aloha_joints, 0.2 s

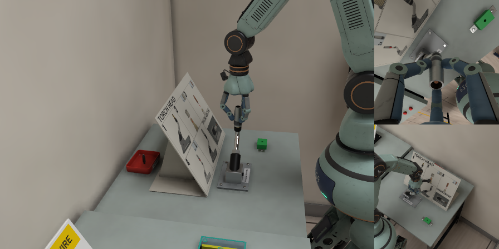R joints 27 7 129 6 38 152, 306 -159 196, 0 0 -100, -100 6 0, 20, tips 0 -19 146, 16 9 146, -15 9 147. Torso joints 280. Base. Camera 466 945 722, 1 -90 -44, -100 1 -4
[0.468, 0.128, 2.244, 0.097, 0.658, 2.661, 0.14, 0.000, -0.019, 0.146, 0.016, 0.009, 0.146, -0.015, 0.009, 0.147, 0.280, 0.000, 0.000, 0.000]

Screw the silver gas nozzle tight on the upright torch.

[0.470, 0.127, 2.242, 0.099, 0.661, 2.919, 0.04, 0.000, -0.016, 0.145, 0.012, 0.007, 0.144, -0.011, 0.006, 0.145, 0.280, 0.000, 0.000, 0.000]
